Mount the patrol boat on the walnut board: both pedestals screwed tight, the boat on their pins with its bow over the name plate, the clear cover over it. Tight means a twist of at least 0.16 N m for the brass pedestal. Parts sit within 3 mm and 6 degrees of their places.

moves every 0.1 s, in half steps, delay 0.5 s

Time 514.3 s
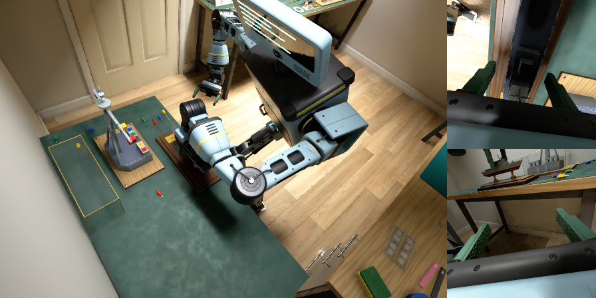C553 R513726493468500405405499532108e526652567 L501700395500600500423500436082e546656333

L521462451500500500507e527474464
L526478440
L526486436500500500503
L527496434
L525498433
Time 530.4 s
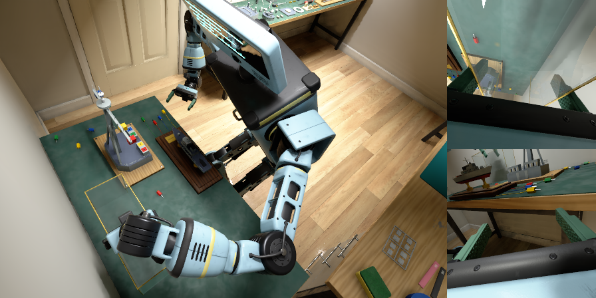C553 R480726479468500405405499532108e493652552 L465678305470588536423500437106e556649285

B476500500
B462500500
L507490503 B452500500
B449500500
B454500500
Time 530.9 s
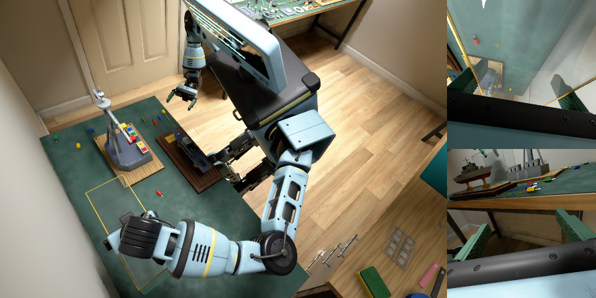C553 R480726479468500405405499532108e493652552 L466678305471588536423500437106e557649285

B466500500
B483500499
hold
hold
hold
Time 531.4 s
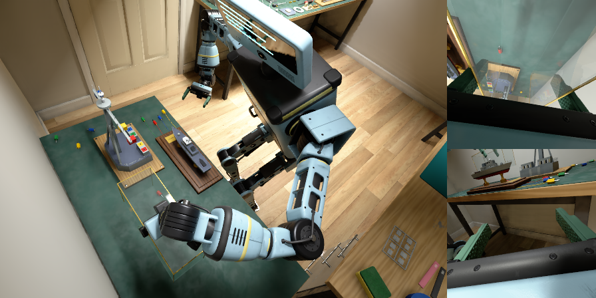C553 R502726488468500405405499532108e512652561 L487677315470588536423500437106e575649294

hold
hold
hold
L500496500
L505492507
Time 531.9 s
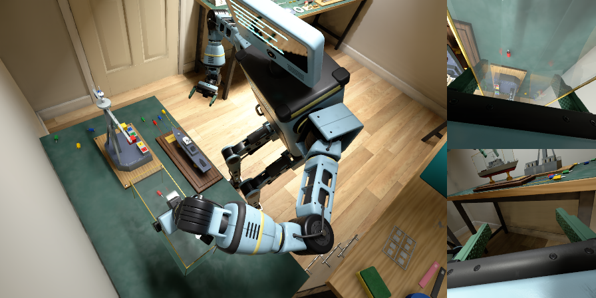C553 R507726491468500405405499532108e520652565 L492678318471588536423500437106e584649298

L512486514
L516478521
L520474526
L522470533
L526466535
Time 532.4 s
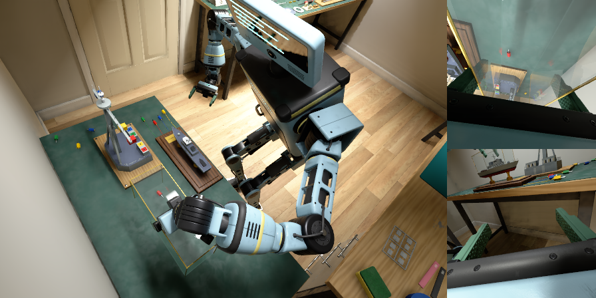C553 R507726491468500405405499532108e520652565 L493678318471588536423500437106e583649297

L528466536
L526468535
L526466537
L524466537
L523468539
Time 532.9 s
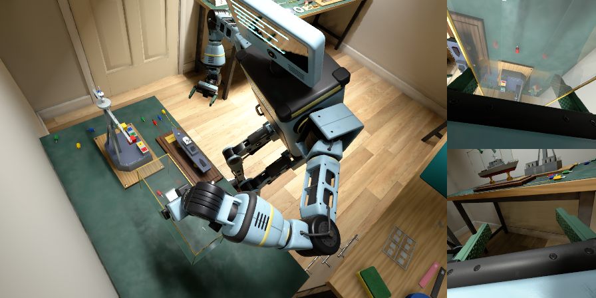C553 R508726491468500405405499532108e520652565 L498672325470588536423500436106e586647296

L523472541
L518478544
L516484546
L513488549
L511490551
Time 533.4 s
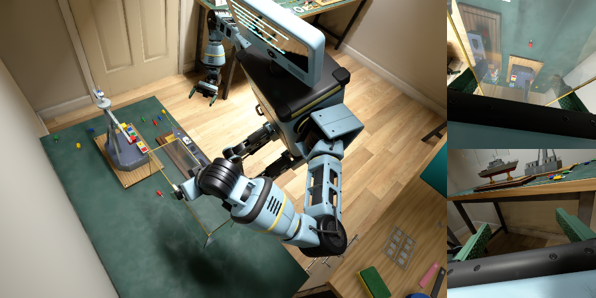C553 R508726491468500405405499532108e520652565 L504663335470588536423500436106e589644296

L510494553e487490504
L510494553
L510494553
L509496552
L506498554
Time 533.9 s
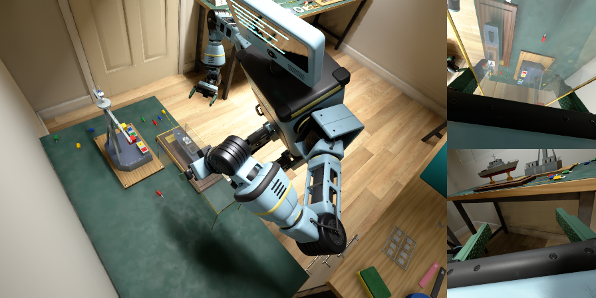C553 R508726491468500405405499532108e520652565 L509659348470588536423500436106e588643296

L504496554
L496496552
L490498551
L485500550
L479498549
